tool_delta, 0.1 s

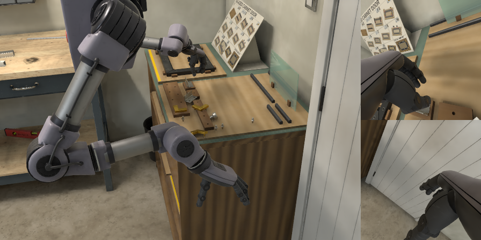R 79 750 845, 1 100 -10, 98 2 22, 96, tips 15 -12 123, 26 105 124, 5 106 125, -16 106 122, -40 102 103. L 47 737 1673, -1 100 -1, -68 -1 -73, 26, tips 15 -26 124, 22 -67 125, 5 -67 125, -11 -40 66, -27 -38 60. Base. Camera 843, -2 51 86, 100 4 0

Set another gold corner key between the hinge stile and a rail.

R499500500500500500500 L537540507500500502499t500500500i500501500m500500500r500500500l500500500 B500500500
